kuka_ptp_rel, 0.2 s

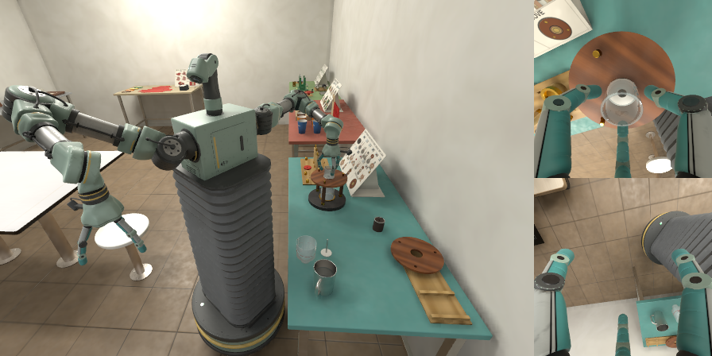R joints 38 133 -48 137 -90 78 80, 172 -470 376, 0 0 -100, 0 100 0, 142, tips 0 -82 147, 71 41 147, -71 41 147. L joints 81 109 -100 121 -123 86 -52, 214 541 203, 0 1 -100, 76 -65 0, 69, tips 0 42 146, 37 -21 146, -36 -21 146. Torso joints 413. Base. Camera 841 -529 867, -62 60 -50, 71 70 -4

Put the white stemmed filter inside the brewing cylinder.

R: PTP_REL {A1 0.02, A2 0.01, A3 -0.05, A4 -0.01, A5 0.00, A6 -0.01, A7 -0.03}
L: PTP_REL {A1 -0.45, A2 0.87, A3 3.64, A4 1.00, A5 0.41, A6 3.46, A7 -1.58}
L: GRIP(69.3)
